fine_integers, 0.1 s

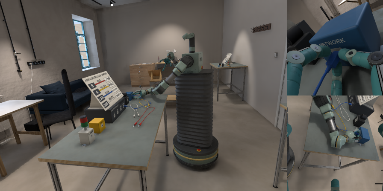R 379 -84 340, 3 87 -49, 100 -3 1, 142, tips 0 -82 147, 71 41 147, -71 41 147. L 639 313 49, 69 72 -7, 72 -69 -5, 18, tips 0 15 143, 17 -7 145, -17 -6 145. Base. Camera -359 1867 546, 47 -84 -27, -88 -46 -9
37897,-8435,33960,-16063,-15597,-9484,14210,0,-8182,14668,7069,4080,14675,-7069,4080,14674,63901,31266,4890,-18185,-7340,-16556,1834,0,1489,14268,1687,-721,14524,-1733,-579,14529,0,0,0

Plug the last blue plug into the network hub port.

37881,-8434,33969,-16066,-15605,-9490,14210,0,-8180,14669,7068,4079,14675,-7068,4079,14675,63897,31266,4794,-18193,-7330,-16566,3526,0,2889,14668,2187,-1220,14624,-2433,-1679,14629,-4,2,-2
